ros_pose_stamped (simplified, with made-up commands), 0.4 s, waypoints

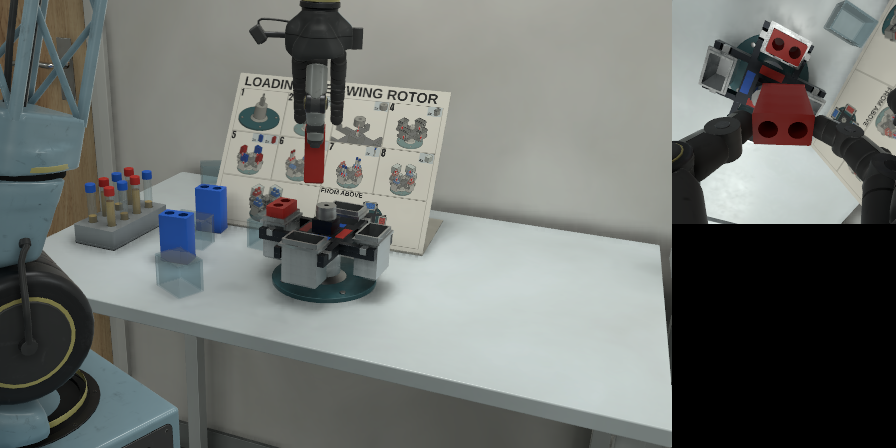R 610 103 246, 0 0 -100, 75 66 0, 46, tips 0 -37 175, 30 95 176, 0 33 178, -30 94 176. Base. Camera -213 -663 514, 70 61 -36, 67 -74 3
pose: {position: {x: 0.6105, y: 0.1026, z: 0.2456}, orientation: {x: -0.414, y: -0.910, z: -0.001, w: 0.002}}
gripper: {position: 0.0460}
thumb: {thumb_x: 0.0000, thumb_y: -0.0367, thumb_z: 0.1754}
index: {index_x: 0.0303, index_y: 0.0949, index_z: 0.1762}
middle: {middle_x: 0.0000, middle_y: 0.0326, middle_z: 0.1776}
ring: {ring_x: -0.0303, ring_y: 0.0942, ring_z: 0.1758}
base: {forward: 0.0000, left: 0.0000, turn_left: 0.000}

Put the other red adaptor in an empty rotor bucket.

pose: {position: {x: 0.6188, y: 0.0241, z: 0.2291}, orientation: {x: -0.544, y: -0.839, z: 0.002, w: 0.001}}
gripper: {position: 0.0313}
thumb: {thumb_x: 0.0000, thumb_y: -0.0288, thumb_z: 0.1737}
index: {index_x: 0.0303, index_y: 0.0945, index_z: 0.1763}
middle: {middle_x: 0.0000, middle_y: 0.0216, middle_z: 0.1749}
ring: {ring_x: -0.0303, ring_y: 0.0949, ring_z: 0.1760}
